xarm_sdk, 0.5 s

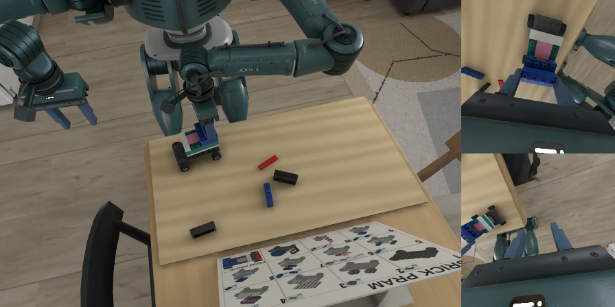R 340 -271 242, 0 0 -100, -2 -100 0, 50. L 330 11 133, 0 0 -100, -98 -19 0, 63. Base. Camera 793 21 752, -50 5 -86, 18 98 -4
right.set_servo_cartesian([340.4, -271.1, 241.6, 179.9, -0.1, -1.3])
right.set_gripper_position(389)
left.set_servo_cartesian([329.9, 11.2, 132.9, -180.0, 0.0, -79.0])
left.set_gripper_position(484)
base.move(0.0, 0.0, 0.0)

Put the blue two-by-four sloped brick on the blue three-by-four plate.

right.set_servo_cartesian([340.4, -271.0, 241.5, 179.9, -0.1, -1.2])
left.set_servo_cartesian([328.9, 11.3, 125.3, -179.9, 0.1, -79.1])
left.set_gripper_position(391)
base.move(0.2, -0.1, 0.0)
